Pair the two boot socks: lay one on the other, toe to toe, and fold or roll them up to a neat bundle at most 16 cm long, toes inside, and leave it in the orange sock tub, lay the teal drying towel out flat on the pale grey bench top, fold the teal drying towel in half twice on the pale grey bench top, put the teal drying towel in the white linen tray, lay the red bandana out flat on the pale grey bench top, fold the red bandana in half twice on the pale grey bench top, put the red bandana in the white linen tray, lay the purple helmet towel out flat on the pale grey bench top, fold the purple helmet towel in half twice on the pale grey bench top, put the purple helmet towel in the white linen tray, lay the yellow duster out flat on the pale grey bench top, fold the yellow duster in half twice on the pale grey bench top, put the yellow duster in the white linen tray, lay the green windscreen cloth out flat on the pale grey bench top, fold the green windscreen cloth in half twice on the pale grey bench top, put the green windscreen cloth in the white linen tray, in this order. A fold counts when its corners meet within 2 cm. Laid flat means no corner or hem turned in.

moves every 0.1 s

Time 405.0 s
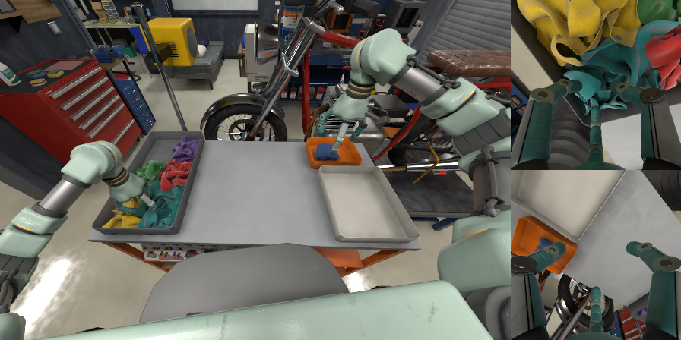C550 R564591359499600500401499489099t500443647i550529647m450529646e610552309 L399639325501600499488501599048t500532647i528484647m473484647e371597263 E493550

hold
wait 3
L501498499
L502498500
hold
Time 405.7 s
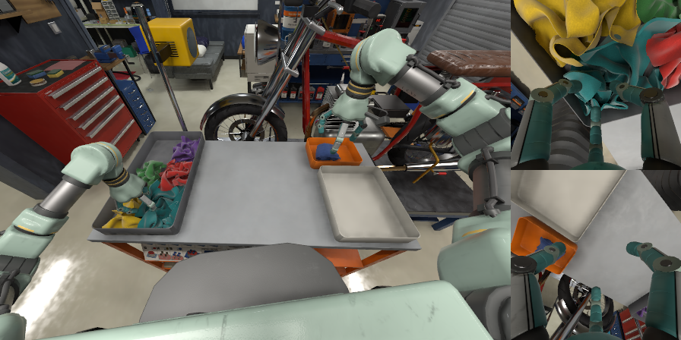C550 R564591359499600500401499489099t500443647i550529647m450529646e610552309 L399639325501600499489501599048t500532647i528484647m473484647e371597263 E493550

hold
hold
hold
L501510498501501500500e508514499
L502522497501502500500e514523496
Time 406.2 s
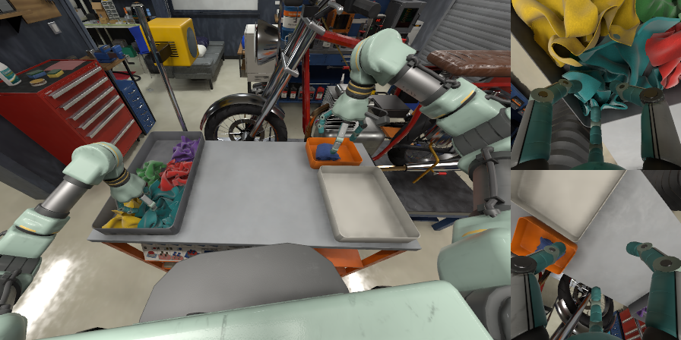C550 R564591359499600500401499489099t500443647i550529647m450529646e610552309 L399639325501600499489501599048t500532647i528484647m473484647e371598263 E493550

L504533495500503500500e519532493
L504534495500503501500
L503525496
hold
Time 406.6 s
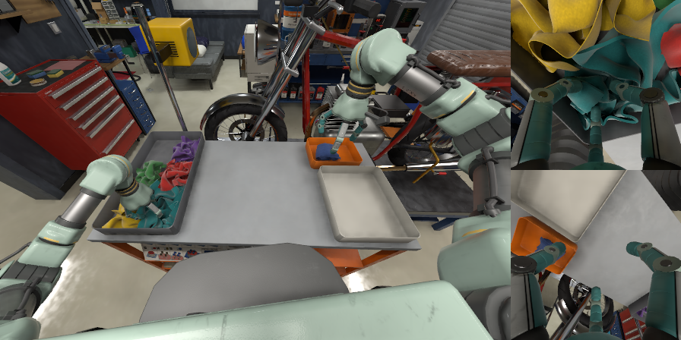C550 R564591359499600500401499489099t500443647i550529647m450529646e610552309 L400650324501600499493501600048t500532647i528484647m473484647e377607260 E493550

hold
hold
hold
Lt500495500i496502500m504502500
Lt500494500i496503500
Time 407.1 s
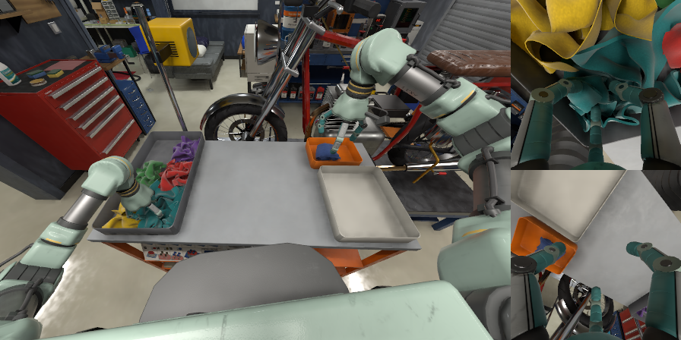C550 R564591359499600500401499489099t500443647i550529647m450529646e610552309 L400651324500600499493501600044t500529647i526485647m474485647e377608260 E493550

L500499499t500494500i496503500m504502500
Lt500494500i496503500m504503500
Lt500494500i495502500m504503500
Lt500494500i495502500m504503500
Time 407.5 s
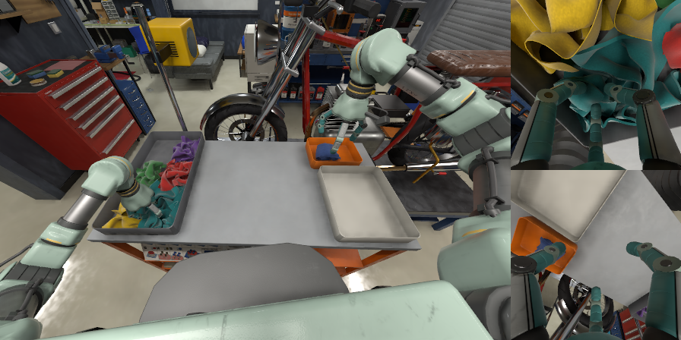C550 R564591359499600500401499489099t500443647i550529647m450529646e610552309 L400651324500600499493501600031t500522647i521488647m479488647e377608260 E493550

Lt500494500i495502500m505502500
Lt500494500i495503500m505502500
Lt500494500i495503500m505502500
Lt500494500i495503500m505503500
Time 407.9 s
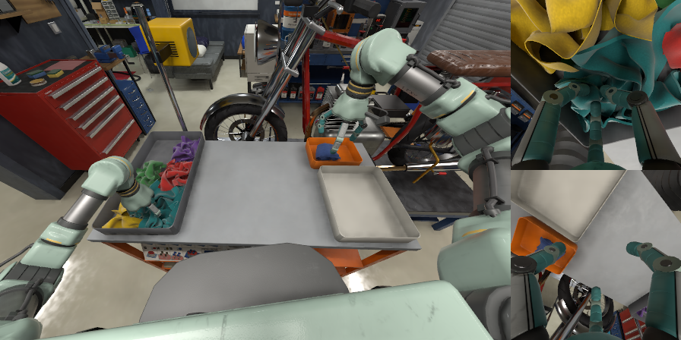C550 R564591359499600500401499489099t500443647i550529647m450529646e610552309 L400651324500600499493501600019t500515647i516491647m484490647e377608259 E493550

Lt500494500i495503500m505503500
Lt500494500i495503500m505503500
Lt500494499i495503499m505503499
Lt500493499i494504499m506504499
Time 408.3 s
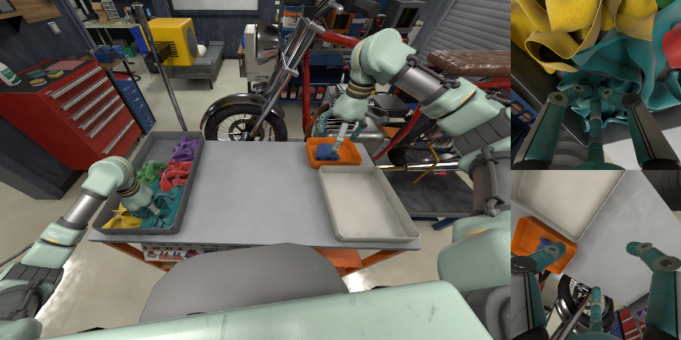C550 R564591359499600500401499489099t500443647i550529647m450529646e610552309 L400651324500600499493501600010t500509648i512493647m487492648e377608260 E493550

Lt500493499i494504499m506504499
Lt500497499i494504499m503502499
Lt500493496i492505496m509505495
Lt500484491i482511488m520512488
L500492499t500477486i474515480m529517480
